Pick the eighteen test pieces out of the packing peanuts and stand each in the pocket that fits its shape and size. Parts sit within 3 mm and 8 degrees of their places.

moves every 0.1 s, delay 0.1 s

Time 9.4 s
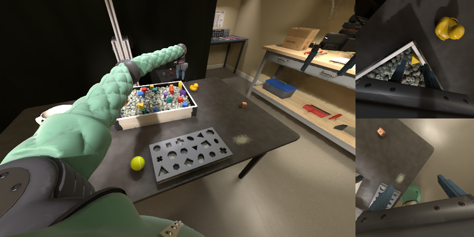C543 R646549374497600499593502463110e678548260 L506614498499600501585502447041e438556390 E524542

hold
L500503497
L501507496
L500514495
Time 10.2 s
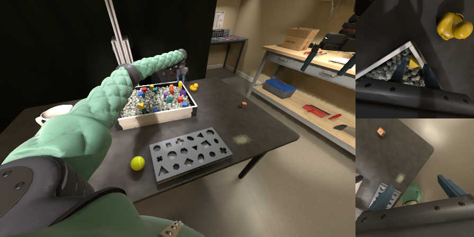C543 R646549374497600499593502463110e678548260 L507622496499600501585502447041e437561390 E524542

hold
L499498498
L499499498500500500474
hold
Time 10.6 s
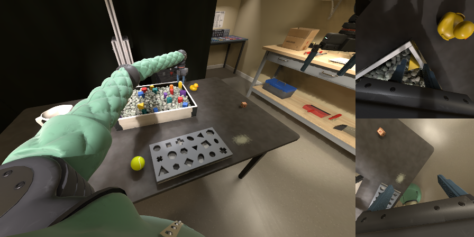C543 R646549374497600499593502463110e678548260 L507623496499600501585502447041e437561390 E524542

hold
L499498499
hold
hold
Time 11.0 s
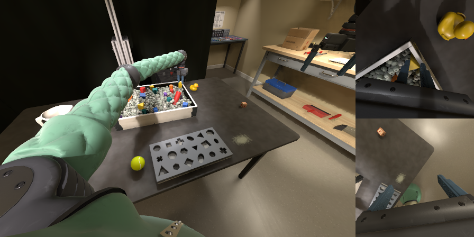C543 R646549374497600499593502463110e678548260 L507623496499600501585502447025e437561390 E524542

hold
hold
hold
hold
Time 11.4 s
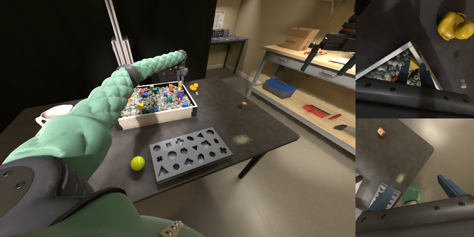C543 R646549374497600499593502463110e678548260 L507623496498600501585502447025e437561390 E524542

hold
hold
hold
hold
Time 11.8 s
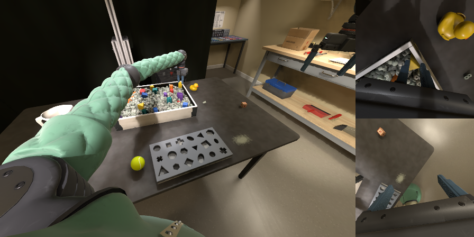C543 R646549374497600499593502463110e678548260 L507623496498600501585502447025e437561390 E524542

hold
hold
hold
hold
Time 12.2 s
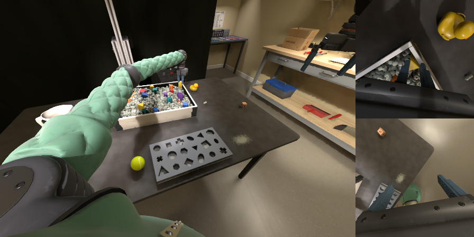C543 R646549374497600499593502463110e678548260 L507623496498600501585502447025e437561390 E524542

hold
hold
hold
hold
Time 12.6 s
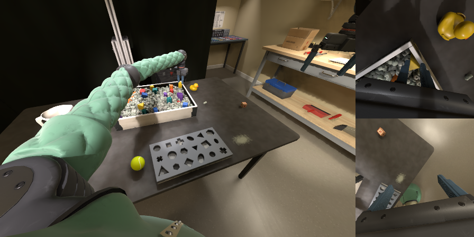C543 R646549374497600499593502463110e678548260 L507623496498600501585502447025e437561390 E524542

hold
hold
hold
hold
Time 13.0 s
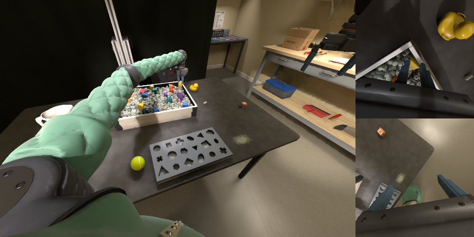C543 R646549374497600499593502463110e678548260 L507623496499600501585502447025e437561390 E524542

hold
hold
hold
hold
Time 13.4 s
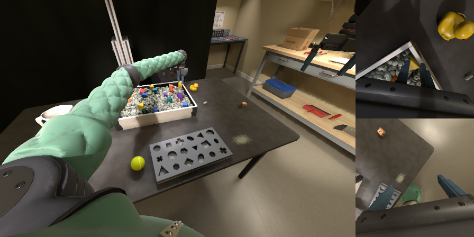C543 R646549374497600499593502463110e678548260 L507623496498600501585502447025e437561390 E524542

hold
hold
hold
hold
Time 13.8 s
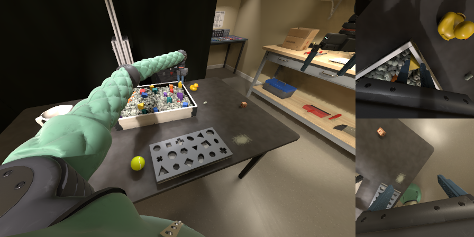C543 R646549374497600499593502463110e678548260 L507623496498600501585502447025e437561390 E524542

hold
hold
hold
hold
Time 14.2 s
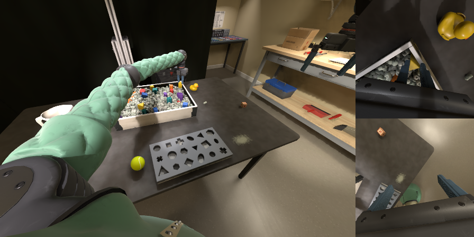C543 R646549374497600499593502463110e678548260 L507623496499600501585502447025e437561390 E524542

hold
hold
hold
hold
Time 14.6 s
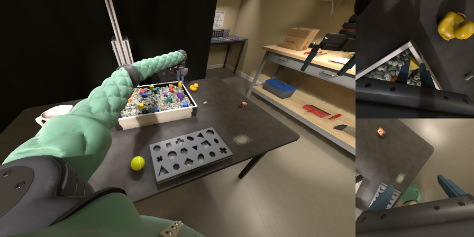C543 R646549374497600499593502463110e678548260 L507623496498600501585502447025e437561390 E524542

hold
hold
hold
hold
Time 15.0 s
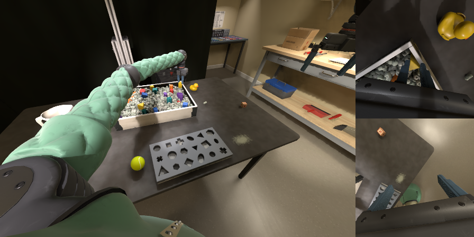C543 R646549374497600499593502463110e678548260 L507623496498600501585502447025e437561390 E524542

hold
hold
hold
hold
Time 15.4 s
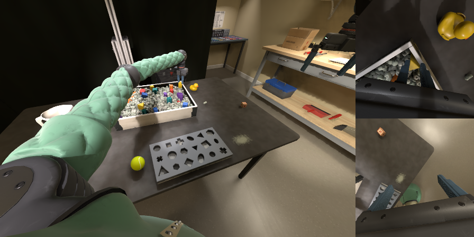C543 R646549374497600499593502463110e678548260 L507623496498600501585502447025e437561390 E524542

hold
hold
hold
hold
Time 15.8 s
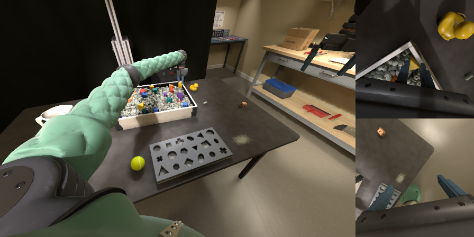C543 R646549374497600499593502463110e678548260 L507623496499600501585502447025e437561390 E524542

hold
hold
hold
hold
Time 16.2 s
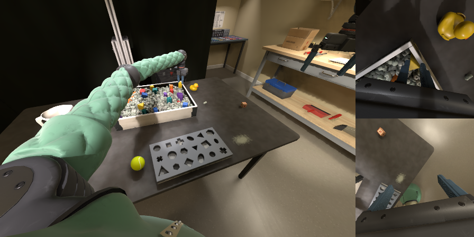C543 R646549374497600499593502463110e678548260 L507623496498600501585502447025e437561390 E524542

hold
hold
L499490498
L499480498
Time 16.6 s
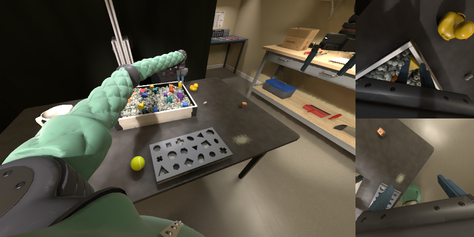C543 R646549374497600499593502463110e678548260 L507623496498600501585502447025e437561390 E524542

L499469498e517488501
L500462498e518485500
L500456498e520484501
L500453497e521483501
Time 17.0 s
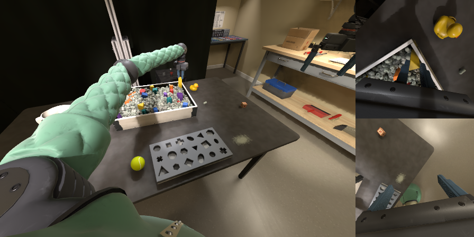C543 R646549374497600499593502463110e678548260 L507610496499600501585502447025e436556390 E524542

L500447495e519479501
L501446490e513480500
L504454474500502500500e495484499
L505470457500503500500e477494497
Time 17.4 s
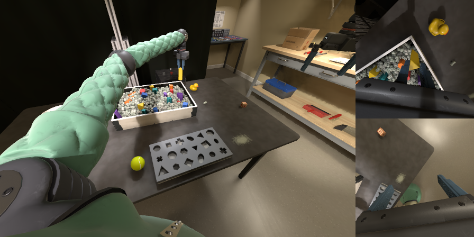C543 R646549374497600499593502463110e678548260 L507590493499600501585502447025e435547390 E524542

L505488446500504500500e467503495
L506498443499505499500e469508495
L506506442498507500500e474509495
L505507443498509500500
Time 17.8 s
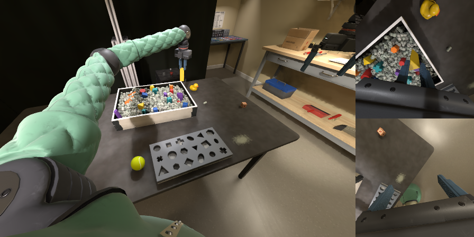C543 R646549374497600499593502463110e679548261 L510585472499600502581502442025e418544387 E524542

L505507442499509500500
L505507438499510500500
L505506438499510500500e482509495
L505506440499510499500e484506495
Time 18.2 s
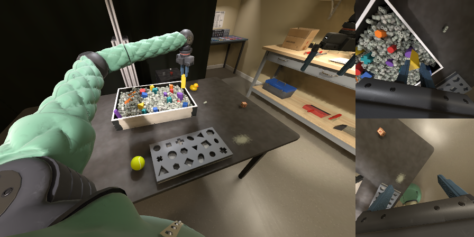C543 R646548374497600499593502463110e678548261 L512588448498600502572503431025e404547384 E524542

L506506440499510499500e488505496
L507507440499510500500
L508506441499510500500
L507506440499510500500
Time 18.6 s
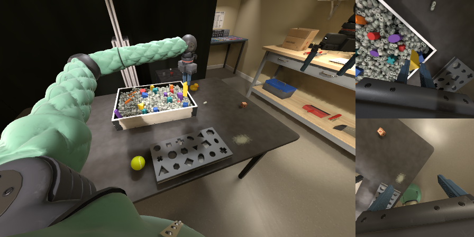C543 R647548375497600499593502463110e679548261 L514591424499600502562502422025e396548381 E524542

L505505439499510500500e497506499
L506505438499510500500e500503500
L506506438499510500500e503502501
L506506440499510500500
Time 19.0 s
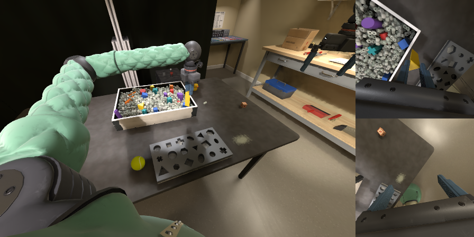C543 R647549375497600499593502463110e679548261 L516594399499600502550502414025e392549380 E524542

L506505442499510500500
L505506442499509500500
L506507441499508500500
L506507441499507500500e513505506
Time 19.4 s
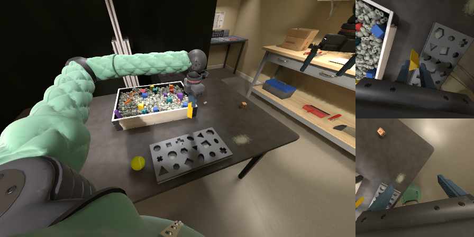C543 R647549375497600499593502463110e678548261 L518597375499600502538502408025e393551380 E524542

L507509441499506500500e518502507
L507510441500504500500
L506513444500503500500
L505515451
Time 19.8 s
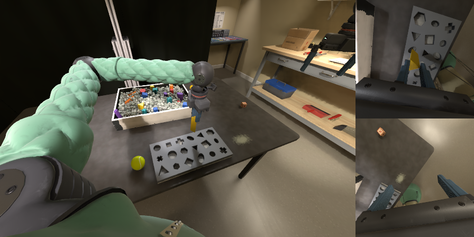C543 R647548375497600499593502463110e678548262 L521600351500600503531503405025e399551383 E524542

L503519464
L502522477
L500521491
L498517497
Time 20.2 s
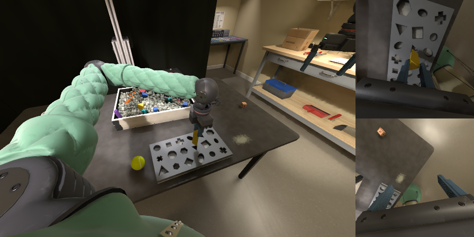C543 R647549375497600499593502463110e678548262 L522609339499600502530502405025e406556386 E524542

L497509499
L498502499
hold
hold
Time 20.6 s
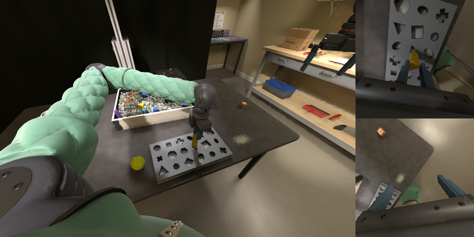C543 R647548375497600499593502463110e678548262 L522613338500600502530502405025e406559385 E524542

hold
hold
hold
L499498499
